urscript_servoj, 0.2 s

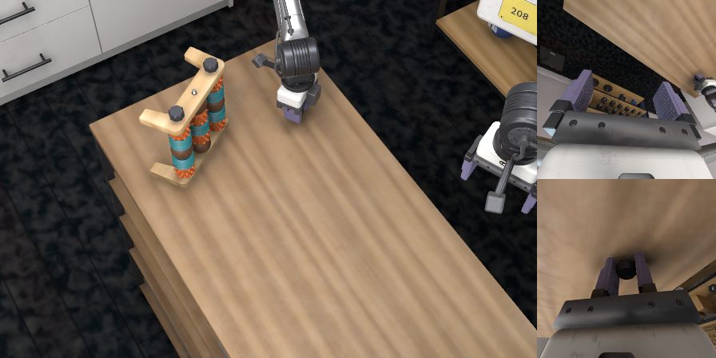R joints 52 79 -86 122 65 -67 -52, 340 -397 17, 0 0 -100, -99 -16 0, 28. L joints 92 24 -65 96 95 -115 73, 508 89 385, 0 0 -100, 0 -100 0, 94. Torso joints 356. Camera 1292 206 1516, -44 -31 -85, -58 81 0
servoj([0.9143, 1.3743, -1.5026, 2.1228, 1.1397, -1.1611, -0.9013]) # right
rq_move(180) # right
servoj([1.6038, 0.4199, -1.1423, 1.6718, 1.6516, -2.0071, 1.2766]) # left
rq_move(0) # left
set_torso([0.356])

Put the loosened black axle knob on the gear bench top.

servoj([0.9096, 1.3708, -1.5044, 2.1197, 1.1322, -1.1553, -0.8985]) # right
rq_move(142) # right
